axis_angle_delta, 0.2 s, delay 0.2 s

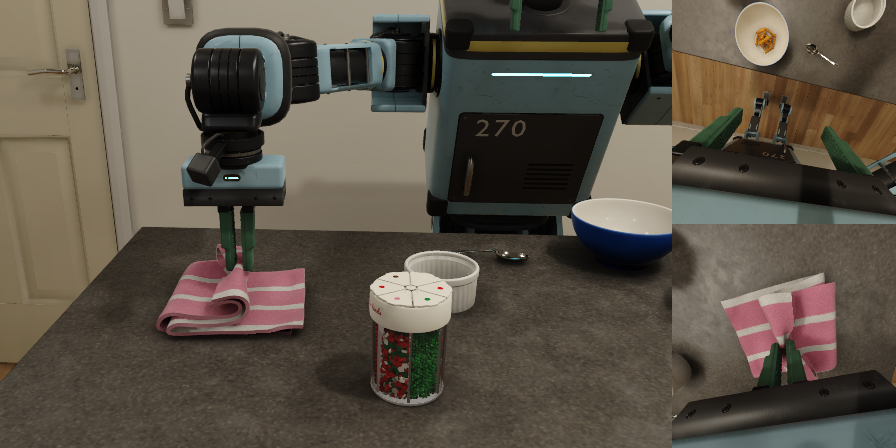R 657 -447 973, 0 1 -100, 6 -100 0, 9. L 364 -31 1224, 0 0 -100, 0 -100 0, 110. Camera 1388 -294 1291, -94 -5 -35, -5 100 0

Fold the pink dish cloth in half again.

right position: 0.0 0.6 -0.2; rotation: 0.97 -0.17 0.19 0.1; gripper: 0.8
left position: 0.0 0.0 0.0
